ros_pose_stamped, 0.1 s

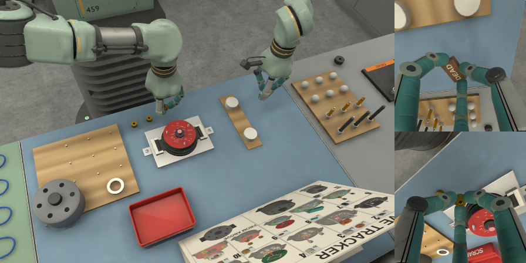R 399 61 63, 0 0 -100, 92 40 0, 13, tips 0 -14 146, 13 7 146, -13 7 146. L 453 356 81, 1 0 -100, -94 -35 -1, 27, tips 0 7 146, 26 -12 148, -26 -11 148. Base. Camera 845 -93 721, -44 27 -86, 40 91 8
right_pose: {position: {x: 0.3990, y: 0.0614, z: 0.0629}, orientation: {x: 0.549, y: 0.836, z: 0.000, w: 0.001}}
right_gripper: {position: 0.0128}
right_thumb: {thumb_x: 0.0000, thumb_y: -0.0143, thumb_z: 0.1457}
right_index: {index_x: 0.0127, index_y: 0.0070, index_z: 0.1456}
right_middle: {middle_x: -0.0127, middle_y: 0.0069, middle_z: 0.1456}
left_pose: {position: {x: 0.4534, y: 0.3565, z: 0.0807}, orientation: {x: -0.822, y: 0.570, z: -0.001, w: 0.003}}
left_gripper: {position: 0.0266}
left_thumb: {thumb_x: 0.0000, thumb_y: 0.0067, thumb_z: 0.1459}
left_index: {index_x: 0.0264, index_y: -0.0120, index_z: 0.1482}
left_middle: {middle_x: -0.0258, middle_y: -0.0114, middle_z: 0.1483}
base: {forward: 0.0000, left: 0.0000, turn_left: 0.000}

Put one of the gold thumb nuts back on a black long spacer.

right_pose: {position: {x: 0.4558, y: 0.0657, z: 0.0828}, orientation: {x: 0.569, y: 0.823, z: 0.000, w: 0.001}}
right_gripper: {position: 0.0000}
right_thumb: {thumb_x: 0.0000, thumb_y: -0.0074, thumb_z: 0.1427}
right_index: {index_x: 0.0032, index_y: 0.0019, index_z: 0.1408}
right_middle: {middle_x: -0.0032, middle_y: 0.0018, middle_z: 0.1408}
left_pose: {position: {x: 0.4538, y: 0.3564, z: 0.0805}, orientation: {x: -0.822, y: 0.570, z: -0.001, w: 0.003}}
left_gripper: {position: 0.0114}
left_thumb: {thumb_x: 0.0000, thumb_y: 0.0045, thumb_z: 0.1448}
left_index: {index_x: 0.0055, index_y: -0.0071, index_z: 0.1403}
left_middle: {middle_x: -0.0039, middle_y: -0.0073, middle_z: 0.1403}
base: {forward: 0.0001, left: -0.0001, turn_left: 0.000}
